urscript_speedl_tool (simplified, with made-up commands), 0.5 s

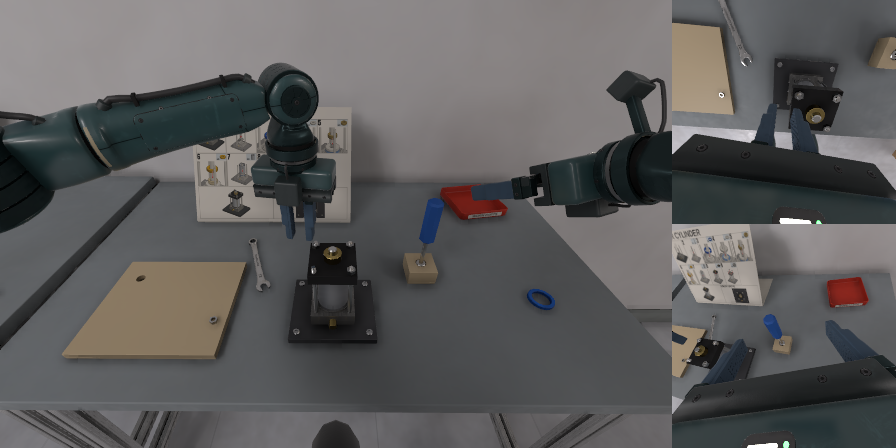R 257 216 368, -28 57 77, 94 0 34, 110. L -58 302 369, 0 100 -1, 99 0 -15, 21. Base. Head 0 38. Camera 495, 0 62 79, 100 0 0

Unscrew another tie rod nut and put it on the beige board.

right: speedl(in_tool([0.000, 0.000, 0.000, 0.00, 0.00, 0.00]), a=5)
right: rq_move(0)
left: speedl(in_tool([0.055, 0.136, 0.021, 0.00, 0.00, 1.40]), a=5)
left: rq_move(206)
set_base([0.000, 0.000, 0.000])
set_head([0.00, 0.00])
